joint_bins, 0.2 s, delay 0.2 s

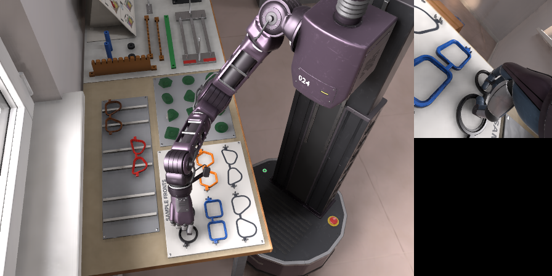R joints 25 19 -27 84 -137 65 149, 524 -82 3, 4 -2 -100, 63 77 1, 8, tips 15 24 91, 15 52 92, 6 37 55, -8 35 48, -18 35 44. Torso joints 716. Base. Camera 850 285 1119, -43 -39 -82, -67 74 1

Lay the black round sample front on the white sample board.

128 128 128 128 128 128 128 46 129 124 128 128 133 128 128 128 128 128 128 128 128 128 128 128 128 128 128
